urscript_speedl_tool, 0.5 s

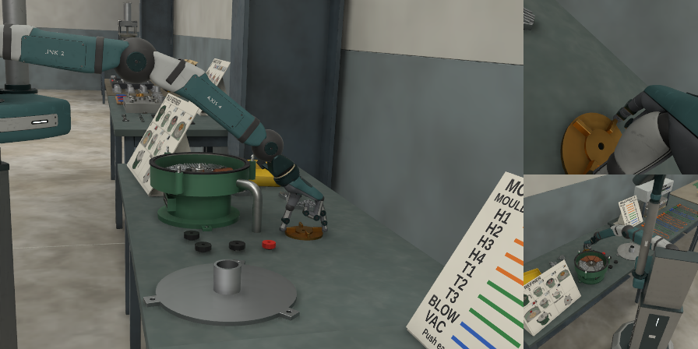R 128 461 1438, -2 100 1, 98 2 21, 65, tips 18 -8 125, 12 99 125, 7 45 62. Base. Camera 482, 1 23 97, 100 -4 0

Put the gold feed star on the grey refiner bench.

speedl(in_tool([0.003, -0.011, -0.117, 0.00, 0.00, 0.00]), a=5)
rq_move(87)
set_thumb([-0.002, 0.002, -0.001])
set_index([0.002, 0.002, -0.001])
set_middle([0.000, -0.002, 0.008])
set_base([0.000, 0.000, 0.000])
